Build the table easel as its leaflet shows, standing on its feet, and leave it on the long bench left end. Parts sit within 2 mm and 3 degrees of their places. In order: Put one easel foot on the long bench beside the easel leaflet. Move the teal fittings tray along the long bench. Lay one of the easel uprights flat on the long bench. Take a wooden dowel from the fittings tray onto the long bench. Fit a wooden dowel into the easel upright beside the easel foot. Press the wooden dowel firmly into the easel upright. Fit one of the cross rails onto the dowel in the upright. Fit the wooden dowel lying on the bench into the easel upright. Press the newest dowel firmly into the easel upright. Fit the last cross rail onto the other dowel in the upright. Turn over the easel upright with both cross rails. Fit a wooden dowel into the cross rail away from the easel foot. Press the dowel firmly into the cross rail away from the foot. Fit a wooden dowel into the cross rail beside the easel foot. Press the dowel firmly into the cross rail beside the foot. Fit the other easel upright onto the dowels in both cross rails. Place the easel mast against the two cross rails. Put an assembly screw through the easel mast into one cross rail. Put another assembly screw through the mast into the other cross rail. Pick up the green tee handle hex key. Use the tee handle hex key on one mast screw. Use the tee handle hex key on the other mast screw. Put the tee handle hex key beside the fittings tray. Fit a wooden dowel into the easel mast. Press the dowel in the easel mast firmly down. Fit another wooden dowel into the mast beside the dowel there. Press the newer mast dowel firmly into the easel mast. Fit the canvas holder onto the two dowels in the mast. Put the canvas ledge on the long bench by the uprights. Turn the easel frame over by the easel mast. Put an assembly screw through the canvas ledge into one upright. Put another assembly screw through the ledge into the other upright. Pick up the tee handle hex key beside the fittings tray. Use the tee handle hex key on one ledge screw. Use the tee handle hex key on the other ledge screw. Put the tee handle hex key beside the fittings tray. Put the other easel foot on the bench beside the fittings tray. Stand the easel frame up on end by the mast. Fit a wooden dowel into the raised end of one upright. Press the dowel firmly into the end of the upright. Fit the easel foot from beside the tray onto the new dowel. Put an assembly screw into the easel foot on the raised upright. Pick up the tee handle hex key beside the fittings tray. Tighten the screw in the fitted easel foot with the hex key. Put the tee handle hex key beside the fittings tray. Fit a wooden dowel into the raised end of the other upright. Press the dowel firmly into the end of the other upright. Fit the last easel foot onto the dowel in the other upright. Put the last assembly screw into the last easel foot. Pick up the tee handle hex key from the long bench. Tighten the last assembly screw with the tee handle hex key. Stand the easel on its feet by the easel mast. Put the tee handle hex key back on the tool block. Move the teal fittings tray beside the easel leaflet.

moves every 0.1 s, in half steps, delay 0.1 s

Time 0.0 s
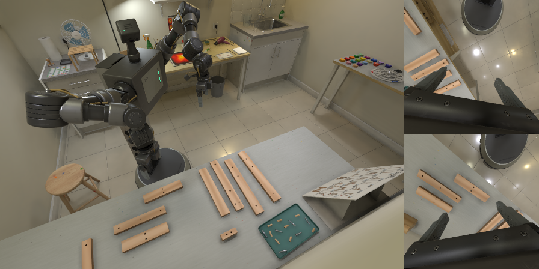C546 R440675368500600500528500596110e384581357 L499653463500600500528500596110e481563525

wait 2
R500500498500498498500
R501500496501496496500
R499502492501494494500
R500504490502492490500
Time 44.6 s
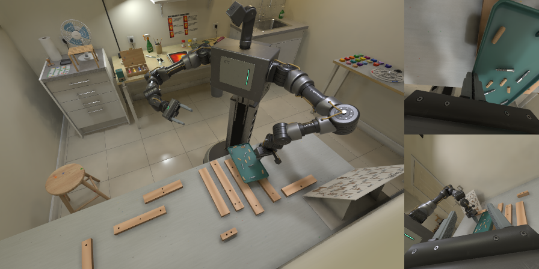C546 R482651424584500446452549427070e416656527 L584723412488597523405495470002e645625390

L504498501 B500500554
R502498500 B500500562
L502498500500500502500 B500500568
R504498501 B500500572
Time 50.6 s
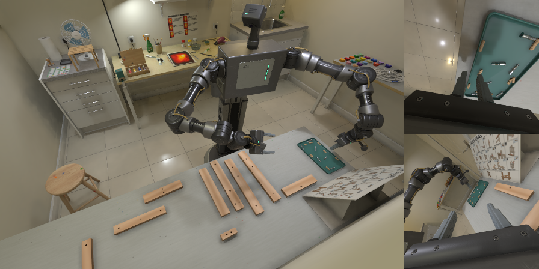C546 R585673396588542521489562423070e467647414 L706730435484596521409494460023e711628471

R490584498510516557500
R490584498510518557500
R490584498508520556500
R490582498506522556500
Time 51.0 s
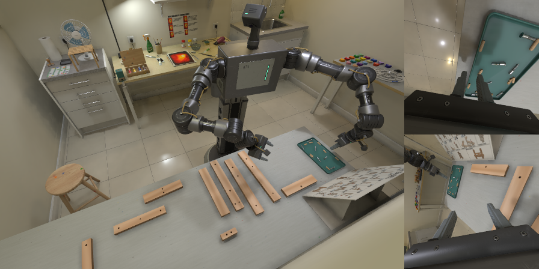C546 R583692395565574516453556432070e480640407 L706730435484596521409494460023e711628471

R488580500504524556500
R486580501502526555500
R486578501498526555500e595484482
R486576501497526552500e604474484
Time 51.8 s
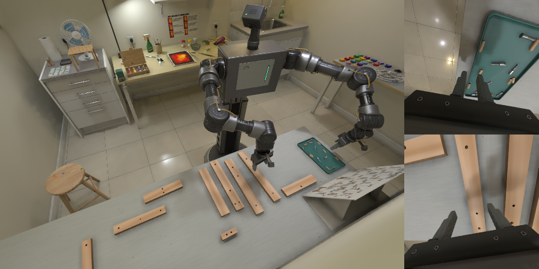C546 R578721395509600503411509455070e513633402 L706730435484596521409494460023e711629471

R496562499496508513500
R498542500
R498520500500500502500
hold
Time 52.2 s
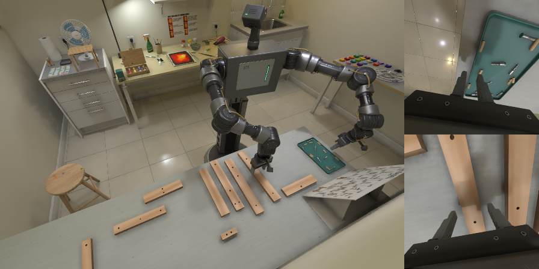C546 R577732395500600500409500460070e523637404 L706730435484596521409494460023e711629471

hold
R502500500 L502500502
R502500500
hold
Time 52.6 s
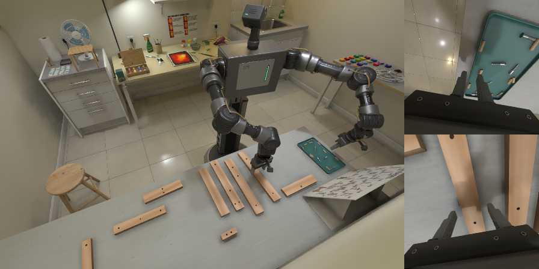C546 R577732395500600500409500459070e523637404 L706730435484596521409494460023e711629471

L498500500
R498498500
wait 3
R502514500
R504526501
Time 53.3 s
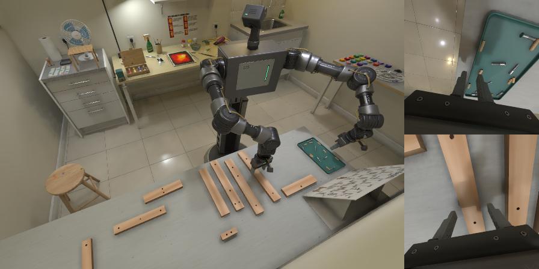C546 R577732395500600500409500459070e523637404 L706730435484596521409494460023e711629471

R504536501
R502534500
R502528500
R500518500
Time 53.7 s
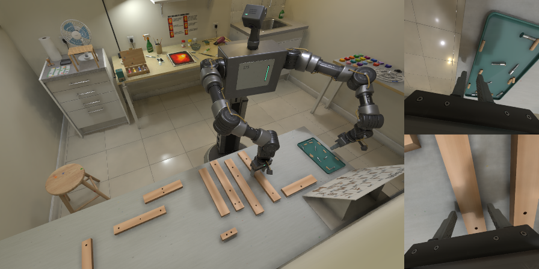C546 R578739395500600500409500459070e525642405 L706730435484596521409494460023e711629471

hold
L500500502
hold
hold
hold
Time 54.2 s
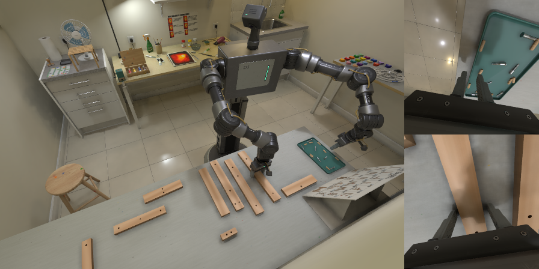C546 R578740395500600500409500459070e525643405 L706730435484596521409494460023e711629471

R500500500500500500460
R500500500500500500460
R500500500500500500460
R500500500500500500460
R500500500500500500490
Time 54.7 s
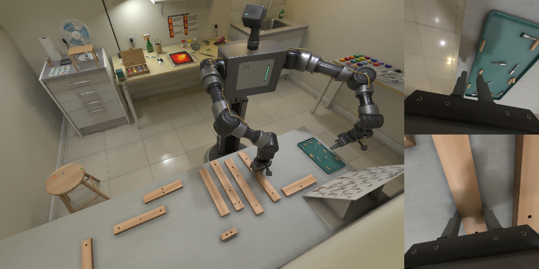C546 R578740395500600500409500459048e525643405 L706730435484596521409494460023e711629471

R500500500500500500490
R500492500500500500490 L492498501498500502500
R498476502 L477494502493502507500
R505462507498510500500 L454488506483504517500
R521456520498528500500 L427480513471508527500
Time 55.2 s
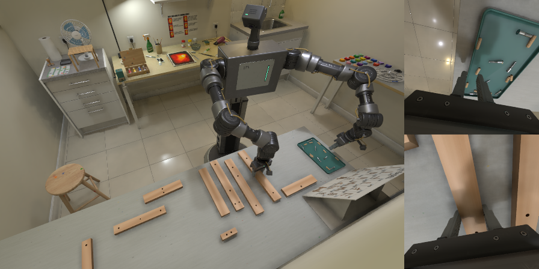C546 R578737395500600500408500461047e525641404 L702730435479596517408487462023e714628476

R542464538500552500500e526488505 L406472516461508536500
R558474551500576500500e549490509 L397468518456510539500
R569484559500590500500e565488514 L393468518456510541500
R572490564500596500500e572492519 L391468519456510543500
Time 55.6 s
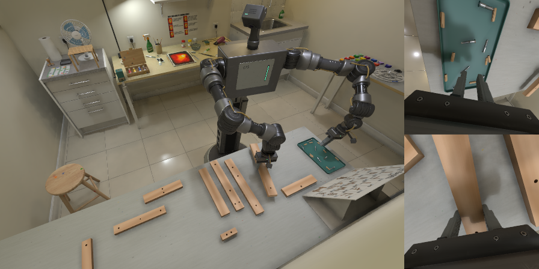C546 R586732402500600499400500500047e529639405 L685725438460592496412460474023e722629491

R574490564502596498500e577490522 L391466517456510543500
R574490564502594498500e577492526 L393464520456510543500
R570492561500590500500e574494529 L401466517458510539500
R567496559500586500500e567506532 L414470515463508534500e505522541
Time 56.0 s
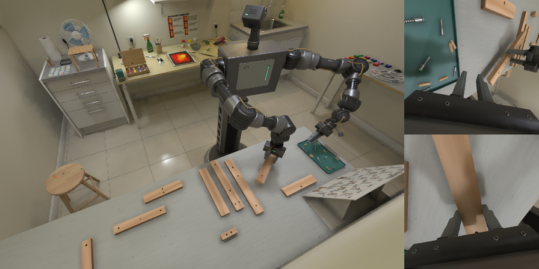C546 R603730417500600500426500567047e548637411 L662718442434570473428431498023e727635511

R557506547500574500500e559508533 L439478513473506526500e504512525
R540522536500554500500e546514528 L464486508485504516500e500508512
R522538522500534500500e529522521 L483494505
R511544508
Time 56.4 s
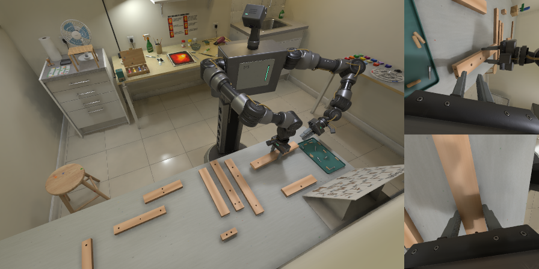C546 R612734424500600500458500591047e557640417 L653714443425558468437423510023e727637514

R502538500500504498500
R498526500
R498514500
R498506502
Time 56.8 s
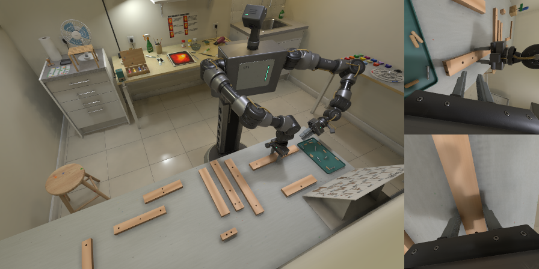C546 R612740424500600500460500592047e558644418 L653714443425558468437423509023e727637514

L500500500
hold
R500500500500502500500
hold
hold
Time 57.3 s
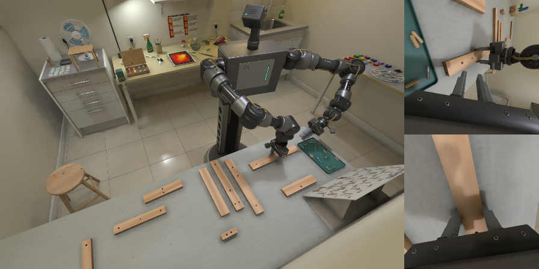C546 R612740425500600500460500592047e558645418 L653714443425558468437423509023e727637514

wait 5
R500500500500502500521 L500500500500500500491
hold
hold
hold
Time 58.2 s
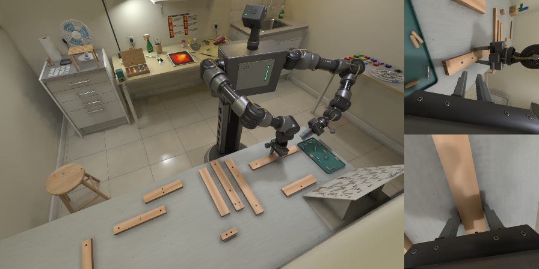C546 R612740425500600500461500592060e558645418 L653715443425558468437423509015e727637514

hold
hold
R500494500 L506500499502500498500
R500480500 L515504497507500493500
R500464502 L534512492517500483500
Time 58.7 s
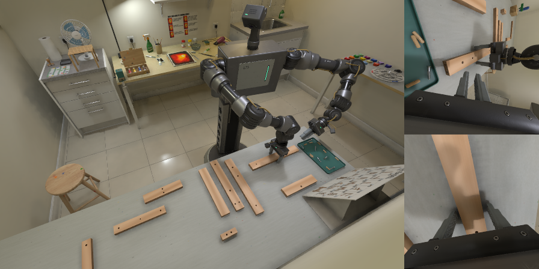C546 R612740425500600500461500592068e558645418 L654715443425559468436423509014e727637514

R499452504 L553520487530500471500
R500456502 L570524482537500464500
R500472500 L579526480542500461500e483464414
R500490500 L583526480544500459500e475464400
